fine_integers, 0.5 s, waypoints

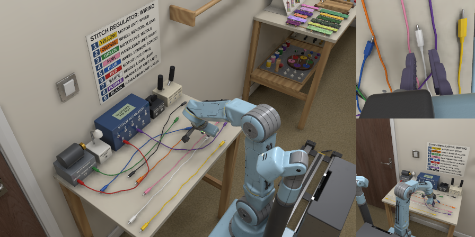R 400 -154 906, 0 -40 -92, -100 -1 0, 19. Base. Camera -134 749 1939, 44 -59 -67, -80 -59 -1
39971,-15375,90597,20044,-19830,4215,1856,0,0,0

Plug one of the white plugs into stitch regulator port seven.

40003,-17206,86465,20053,-19791,4211,1856,0,-23,0
